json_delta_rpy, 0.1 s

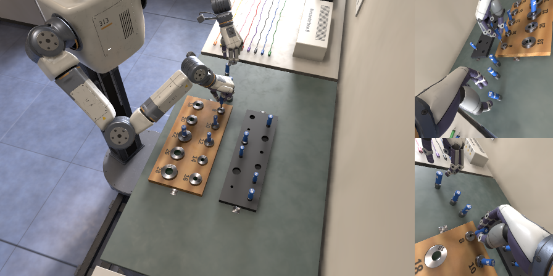R 463 152 104, 1 2 -100, 54 84 3, 7, tips 15 33 124, 24 54 125, 6 55 125, -10 42 56, -22 42 51. L 352 353 102, 0 0 -100, -90 43 0, 40, tips 15 -19 125, 24 -74 126, 7 -74 125, -10 -40 66, -21 -39 60. Camera 921 -539 1009, -35 46 -82, 80 61 0

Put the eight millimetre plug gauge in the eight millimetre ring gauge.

{"right": {"grip": 0.00}, "left": {"grip": 0.42}}
